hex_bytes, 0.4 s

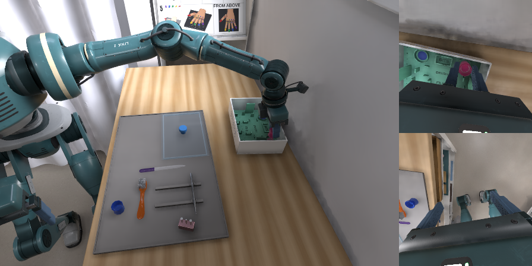R -373 473 171, 0 100 0, -89 0 -46, 110. L 246 503 504, 24 97 1, 4 0 -100, 28. Base. Camera 565, 1 72 70, 100 -1 0

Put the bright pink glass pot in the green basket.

8008008008008008000007C67FD8F5800800800CB6800800800
